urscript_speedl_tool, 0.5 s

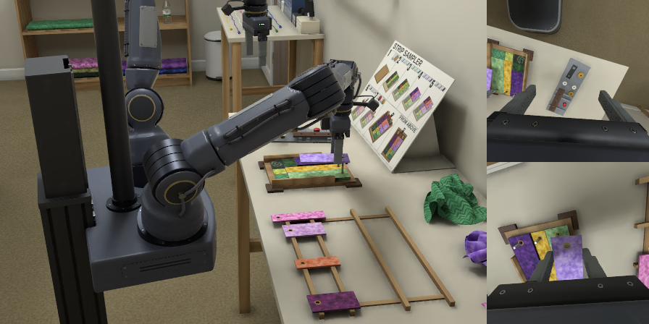R 238 693 1484, 0 100 0, -1 0 -100, 50. L 30 502 1766, 0 100 0, -30 0 96, 110. Base. Camera 1629, -1 43 90, 100 1 0

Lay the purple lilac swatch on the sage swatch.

speedl(in_tool([0.007, -0.028, 0.027, -0.01, 0.00, -0.18]), a=5) # right
rq_move(150) # right
speedl(in_tool([0.000, 0.000, 0.000, 0.00, 0.00, 0.00]), a=5) # left
rq_move(0) # left
set_base([0.000, 0.000, 0.000])
